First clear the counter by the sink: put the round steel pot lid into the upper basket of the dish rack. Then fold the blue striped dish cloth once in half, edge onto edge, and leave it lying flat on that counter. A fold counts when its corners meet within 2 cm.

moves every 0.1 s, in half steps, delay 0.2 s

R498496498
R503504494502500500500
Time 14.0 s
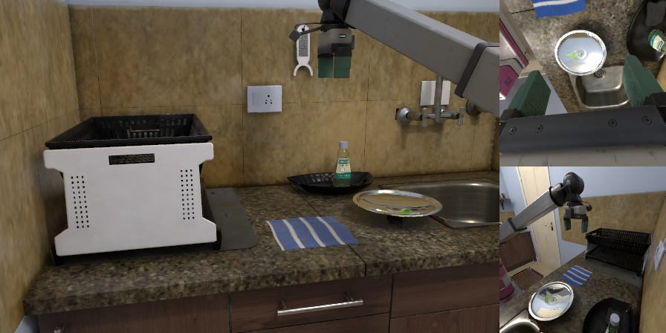C513 R553502515500600500481500598094e561462494

R510514489506500501494
R523532479514500502500
R537550471522500503495
R550568463527500506500
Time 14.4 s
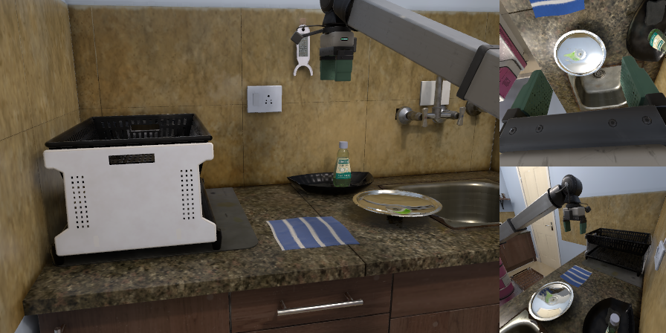C513 R555506514499600504481496598088e564466490

R555576458531500507494
R558580454533500507500
R557580456534500505495
R559582457534500505500
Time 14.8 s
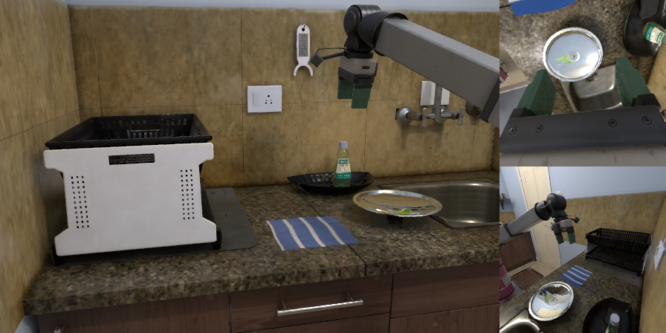C513 R566522506495596526481474595077e577483471

R559580457533498507495
R560580455533498507500
R558580454533500507494
R558578454534500505500
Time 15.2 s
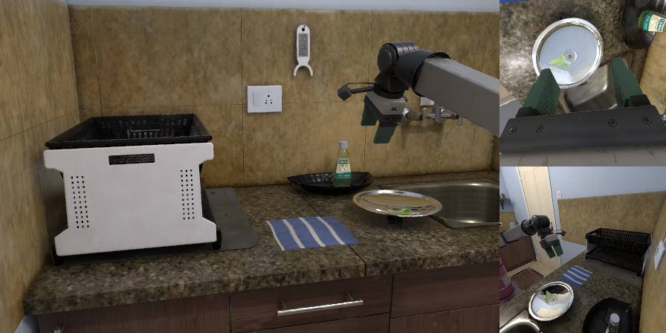C513 R579540497490587548483451585067e592505451

R560578455534500505495
R558578454533500507500
R558578454533500507496
R557576456531500507500
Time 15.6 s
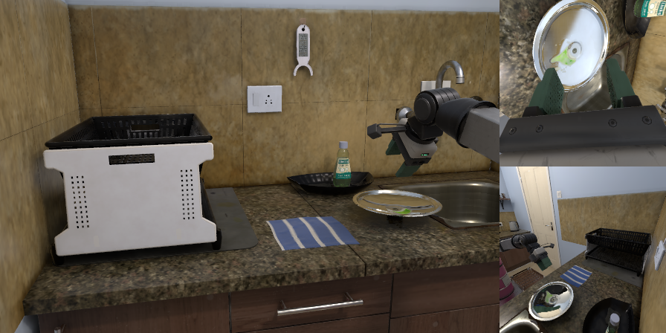C513 R592558488486572568485431571056e606528432

R553568458530500505500
R540552466522500503500
R526534478514500502500
R514516488508500501500
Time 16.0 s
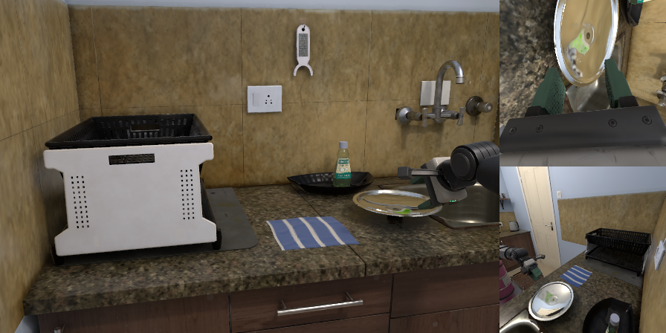C513 R603573480483556581488417555052e618548416

R505504495504500501497
R500498498500500500497
R498496498500500500497
hold
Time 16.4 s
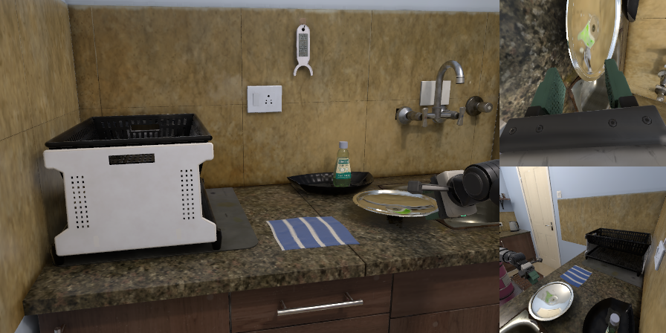C513 R605575479482553583489415552049e620552414

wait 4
R499494496
hold
hold
hold
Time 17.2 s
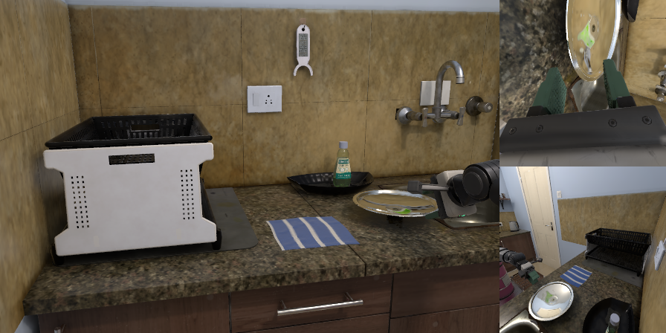C513 R604575478482553583489415552049e620552414

R500504500500502500500
R501514506
R499522518
R495526530
R491530543
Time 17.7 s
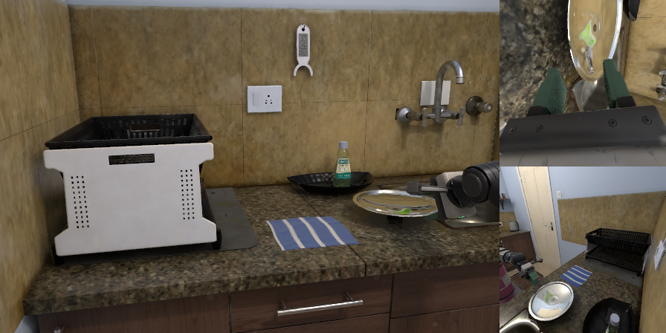C513 R605577479483553583490415552049e619555416

R488532549
R489526545
R493518535
R494514525
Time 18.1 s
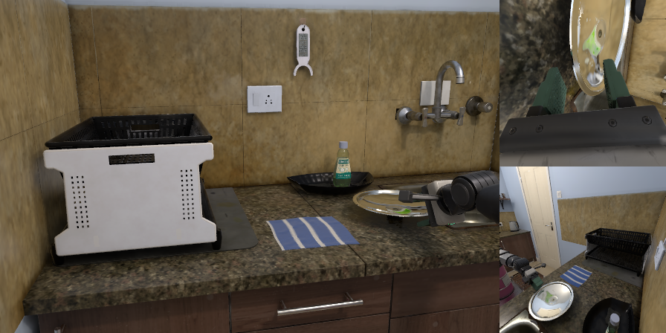C513 R603584489483553583490415552049e617560425

R495508517500500500475
R497496508
R498486500
R498486498
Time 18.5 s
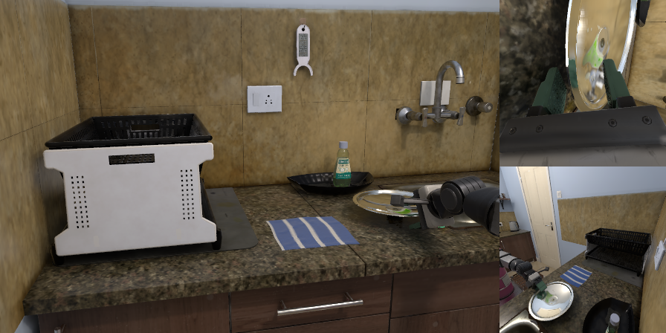C513 R602588494483553583490415552026e616562430

hold
hold
R500498498500500500476
hold
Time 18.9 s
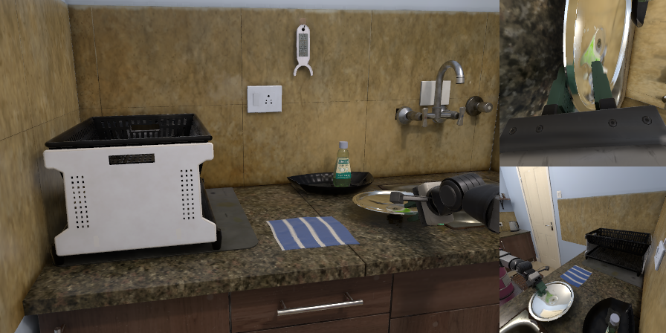C513 R602586495483553583490415552024e616561430

hold
hold
R498492498
R496482497
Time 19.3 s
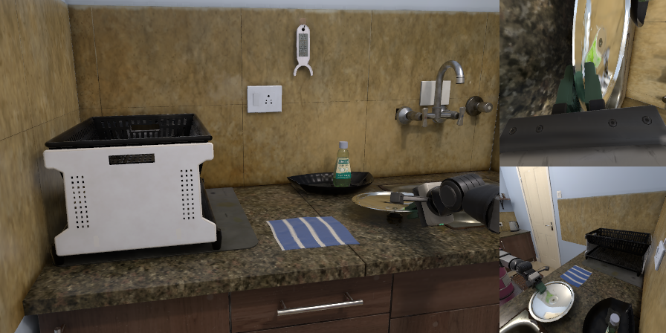C513 R602586494483553583490415552009e617561430

R492468497
R488450496
R486438496
R486434496
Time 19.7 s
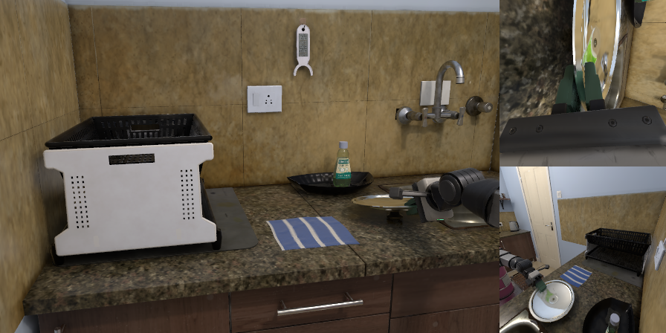C513 R601581494483554583490416553010e615556430

R488444496
R492460497
R494476497
hold
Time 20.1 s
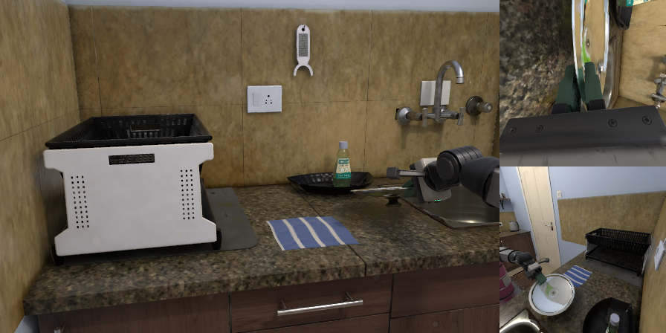C513 R598571494483554583490416553010e614548430

hold
hold
R490486498
R478476499
R456462499
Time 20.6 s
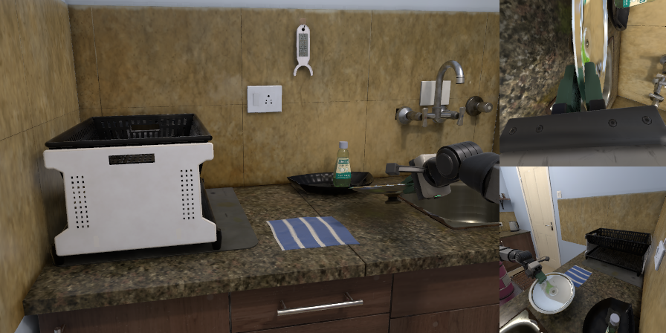C513 R598569494483553583490415552010e612546429

R435448500
R419436502
R415428503500500500500
R411426502
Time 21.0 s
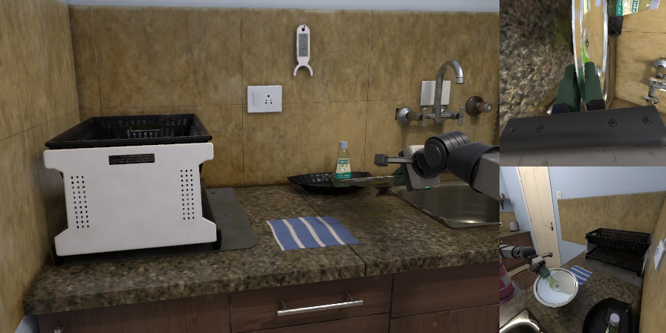C513 R587561494483554583490416553010e601537431

R409426502
R409428502500500500500
R409426502
R411426502500498500500
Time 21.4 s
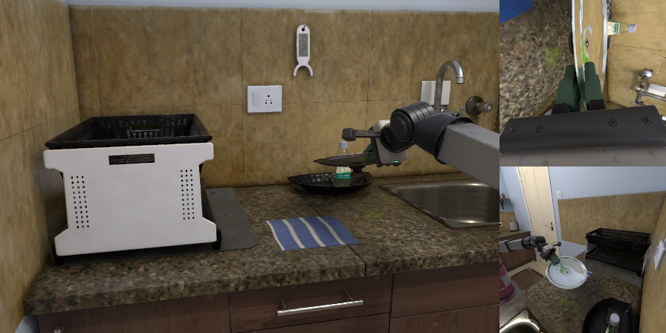C513 R569546495484554582490416553010e584523433

R411426502
R409428502500500500500
R409430502
R405432502500500500500
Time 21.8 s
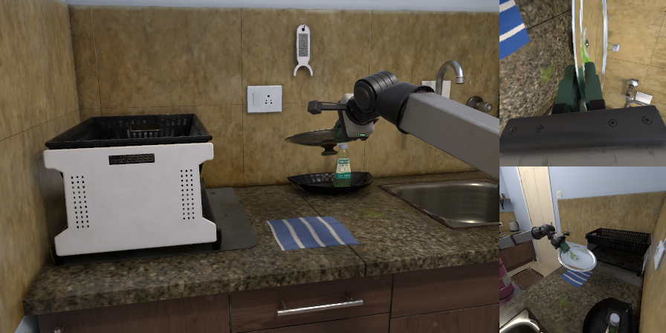C513 R550532496484556582489417554010e566510435

R403436501
R400440503
R398446503500498500500
R396452502
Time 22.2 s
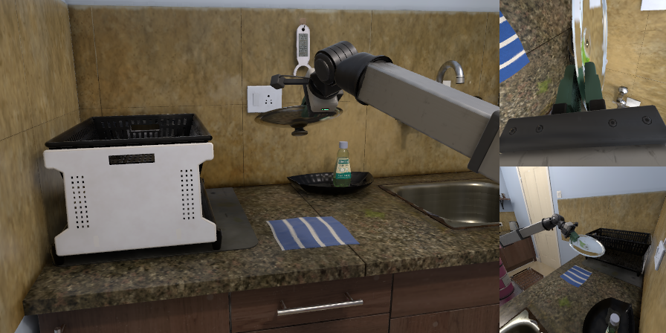C513 R532520497484556581489417555010e552500437

R392456502500500500500
R392462504
R390468503
R388474503
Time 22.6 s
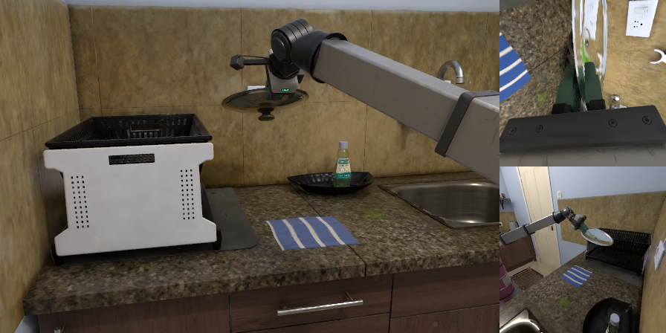C513 R507509498484557580489418556010e526489440

R388478503
R386484503
R388488503
R386492503
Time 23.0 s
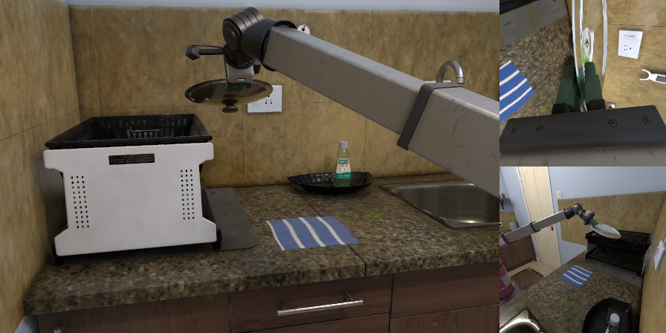C513 R484505499484557580489418556010e504485442

R388496503
R387496501
R388496503
R386500503
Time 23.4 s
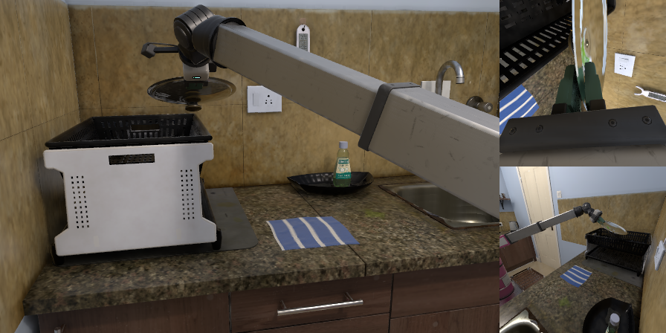C513 R460505500484557580489418556010e481484444

R392510504
R411538500
R437564500
R468582499
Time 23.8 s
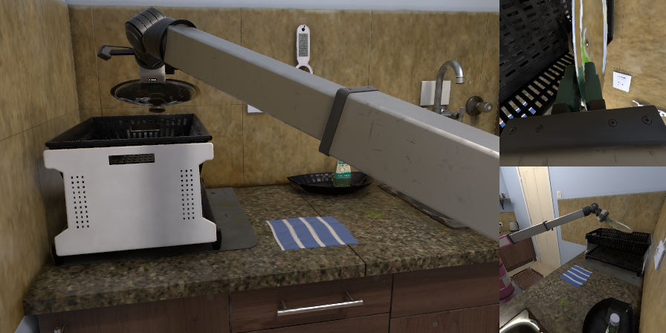C513 R437507501484557580489418556010e460487445

R488588496
R499578496
R501560496
R500542498
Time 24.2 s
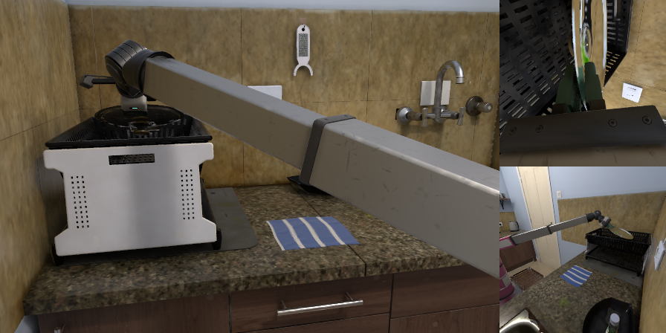C513 R430525501484557581489418556010e456504445

R500530498
R500524498
R501520496500500500500
R501518492494500499500
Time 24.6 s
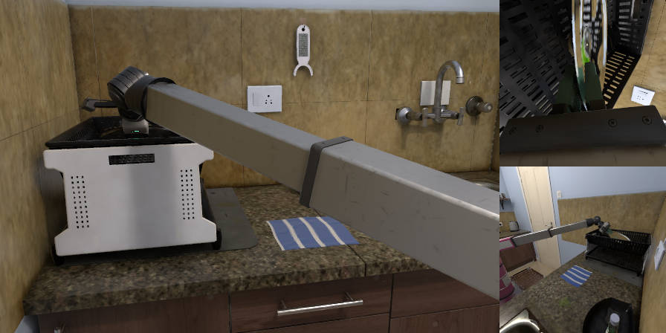C513 R430534501484557581489418556010e456512445

R502514488488500498510
R502514486486500498500
R502514484486500498526
R503514482486500498500
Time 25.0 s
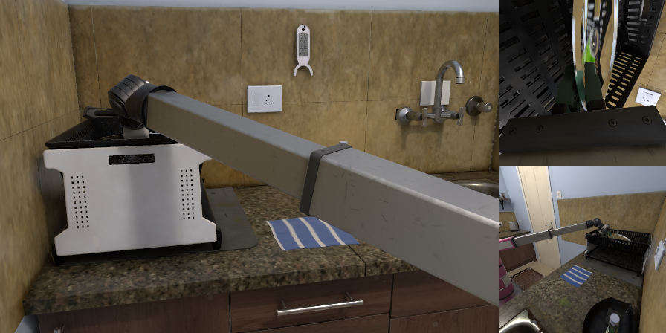C513 R431539500485561578488420559014e456514445

R502510484488500498510
R502506488490500498500
R501504492492500499500
hold
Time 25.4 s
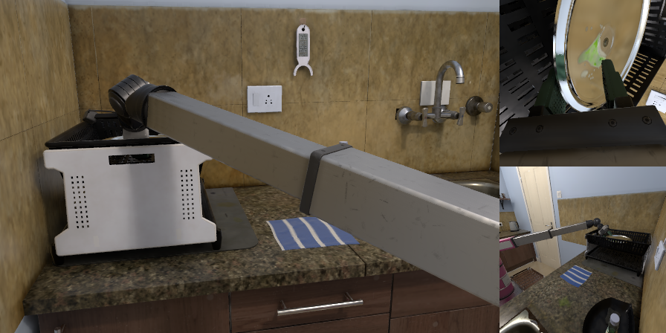C513 R431542497486568572487426566046e456513445

hold
hold
R502488488
R503476478
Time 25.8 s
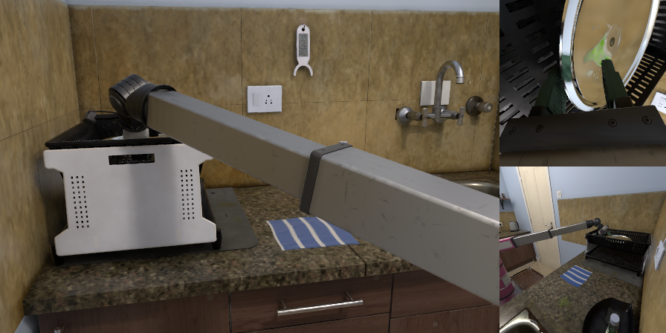C513 R431543496486570570486428568046e456513445

R507458465
R512444459
R519424469
R528408488
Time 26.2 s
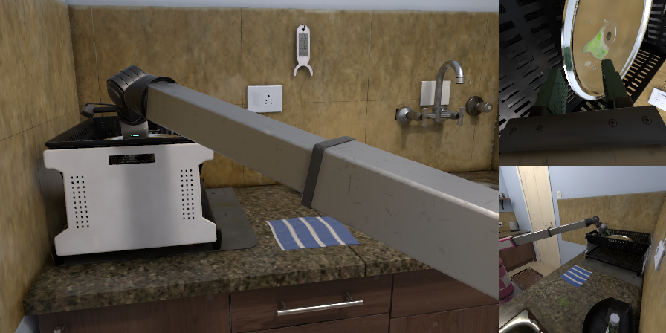C513 R433535490486570570486428568046e458507439

R546406503498500500500
R563418512494500499500
R584448517488500498500
R600476521482502497500
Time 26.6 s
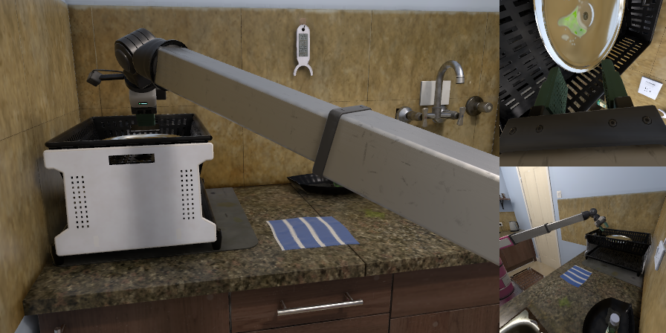C513 R442517490486571569486430570046e466490440

R610494523479502495500
R610500521477502494500
R612502521479500495500
R612504523478500497500
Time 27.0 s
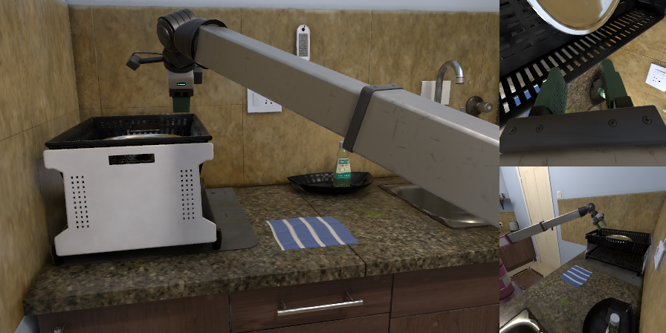C513 R461515495488580560485439578046e481484447

R610512523478502497500
R606524522477502494500
R602538522477502494500
R596550521477502494497
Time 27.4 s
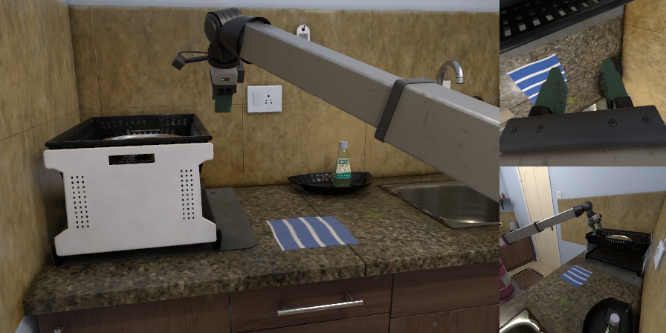C513 R488519500492590544484455588046e506483460

R586564517478502497500
R578574518480500497494
R568584517481500495500
R561592513481502495500
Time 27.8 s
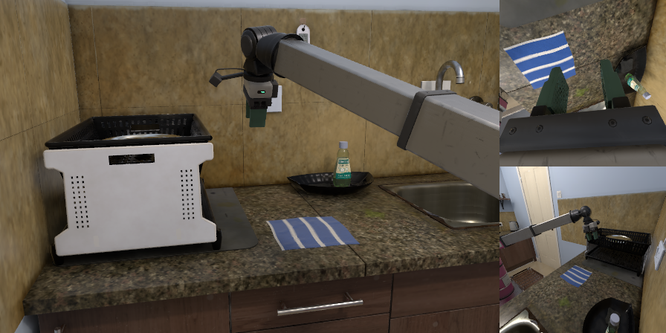C513 R507532505494596529484471594040e522493471

R555594512482502497500
R551596512482500497496
R551596512482500497500
R551596512483502495500
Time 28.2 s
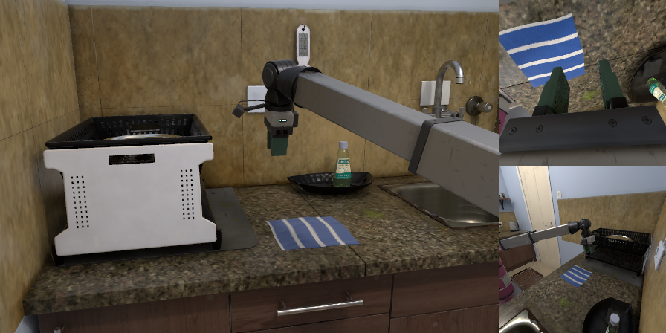C513 R519553508497599515483484597036e532510479

R547588511484502496500
R541576510484500498500
R531556507488500498500
R517532505494500499497
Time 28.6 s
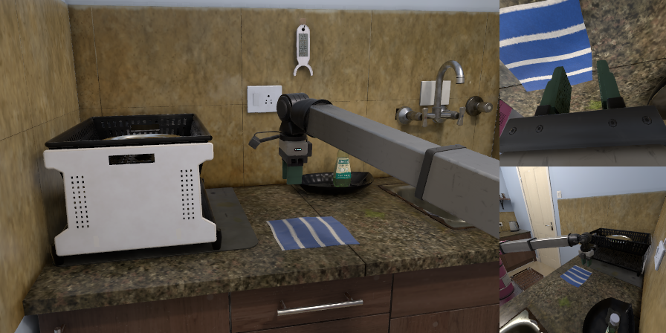C513 R529573511499600503484497599036e541527487

R508512499
R502502498
hold
hold
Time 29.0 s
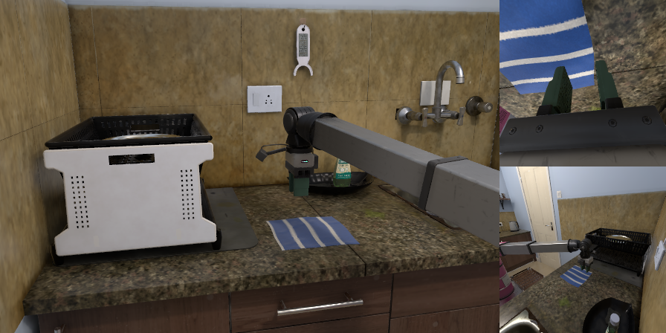C513 R531577512500600500484500599033e543532489

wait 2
R500506498
R501520496500502500500
R503540496
R503554494
R503554494
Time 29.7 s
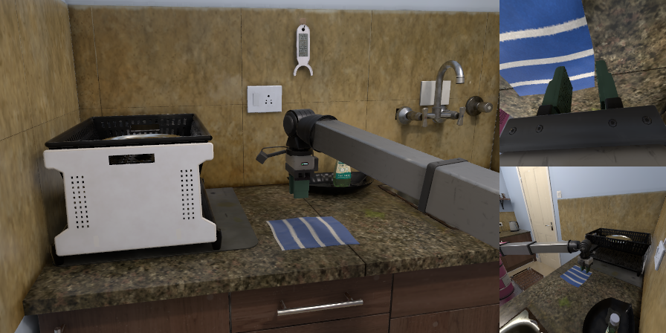C513 R532581512500600500485500599033e543536489

R503548494500502500500
R502536498
R500528498
R498522498
